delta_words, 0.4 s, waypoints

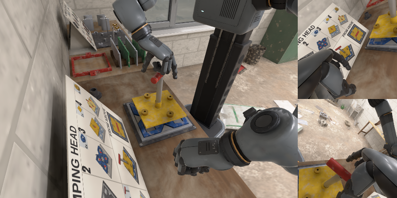R 44 314 492, -1 100 0, 92 0 -40, 69, tips 17 -13 122, 29 102 124, 6 44 75, -13 40 66. L 116 409 202, 0 100 0, 97 0 -24, 24, tips 17 -19 124, 26 -74 125, 6 -44 75, -13 -41 66. Camera 1324, 2 66 75, 100 -2 0

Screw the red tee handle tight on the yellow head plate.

R right 5 down 1 away 3 tipaway 0 open 1t500500500i500502499m500501499r500500500 L left 1 tipaway 0 open 1t500500500i500501500m500500500r500500499
